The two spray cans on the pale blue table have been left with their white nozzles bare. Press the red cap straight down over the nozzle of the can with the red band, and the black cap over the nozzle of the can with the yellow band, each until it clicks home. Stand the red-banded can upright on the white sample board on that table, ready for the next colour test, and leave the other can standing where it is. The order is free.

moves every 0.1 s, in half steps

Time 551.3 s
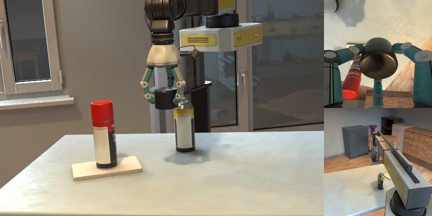C513 R499569571500600500472500404059t500463646i533519646m467519646e507507594

R517498567
R525498599
R530500622
R536500636
R537500638
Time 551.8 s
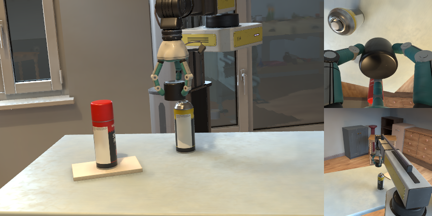C513 R507568600500600500472499404059t500463646i533519646m467519646e514507620

R535500630
R529500608
R521500576
R512500541
hold
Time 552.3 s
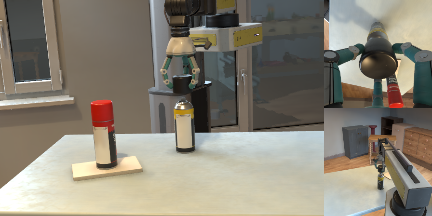C513 R513568621500600500472499404059t500463646i533519646m467519646e522507645

R500500502
R500500500
hold
R500502500
R500514500e498514500
R500530500e498530500
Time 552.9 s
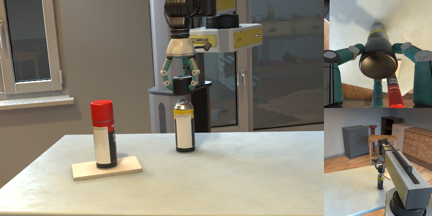C513 R513570621500600500472500404059t500463646i533519646m467519646e522508645

R500546500e500542500
R500554500e500546500
R500552500e500546500
R500544500e500544500
R500528500e500528500
